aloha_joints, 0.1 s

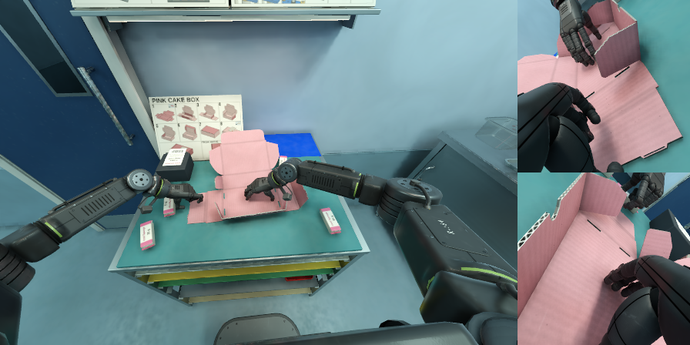R joints 65 33 -87 85 90 -43 -40, 530 -46 884, 8 2 -100, 17 99 3, 81, tips 13 -11 101, 18 89 104, 4 90 105, -11 90 102, -24 88 86. L joints 54 54 -70 86 107 -52 -60, 513 211 897, 2 -9 -100, -26 96 -10, 29, tips 13 -10 92, 13 -67 91, 6 -36 62, -8 -34 56, -18 -33 50. Torso joints 779. Base. Head -5 46. Camera 129 -7 1451, 69 -6 -72, -9 -100 0
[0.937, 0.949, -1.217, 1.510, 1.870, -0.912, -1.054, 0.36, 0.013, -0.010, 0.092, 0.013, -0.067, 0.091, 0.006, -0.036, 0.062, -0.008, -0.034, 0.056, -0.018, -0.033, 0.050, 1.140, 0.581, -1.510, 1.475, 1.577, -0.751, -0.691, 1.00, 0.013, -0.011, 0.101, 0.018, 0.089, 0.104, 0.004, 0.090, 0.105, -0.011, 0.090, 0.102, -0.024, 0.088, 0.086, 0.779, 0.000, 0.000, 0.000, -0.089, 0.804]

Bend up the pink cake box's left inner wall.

[0.923, 0.905, -1.233, 1.449, 1.843, -0.911, -1.097, 0.23, 0.013, -0.016, 0.091, 0.014, -0.061, 0.090, 0.006, -0.036, 0.061, -0.008, -0.034, 0.054, -0.018, -0.033, 0.050, 1.126, 0.564, -1.520, 1.442, 1.580, -0.753, -0.707, 0.90, 0.015, -0.006, 0.103, 0.018, 0.090, 0.104, 0.004, 0.084, 0.107, -0.011, 0.090, 0.102, -0.024, 0.088, 0.086, 0.778, 0.000, 0.000, 0.000, -0.092, 0.803]
